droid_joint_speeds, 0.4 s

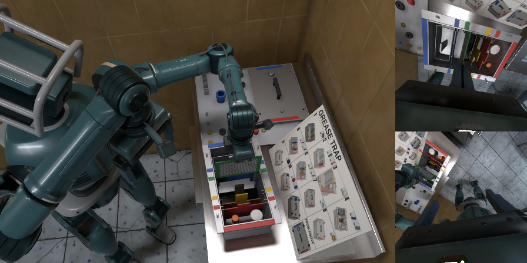R joints 133 3 -79 67 -52 115 -103, 351 29 562, 0 0 -100, 0 -100 0, 110. L joints 80 60 -69 111 90 -103 93, 420 278 255, 0 0 -100, 68 -74 0, 2. Torso joints 493. Base. Camera 657 -166 1144, -37 42 -83, 82 57 -7

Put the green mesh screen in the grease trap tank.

[0.00, 0.00, 0.00, 0.00, 0.00, 0.00, 0.00, 0.00, -0.15, 0.02, -0.06, 0.03, -0.13, 0.16, -0.01, 1.00, 0.000, 0.000, 0.000, 0.000]
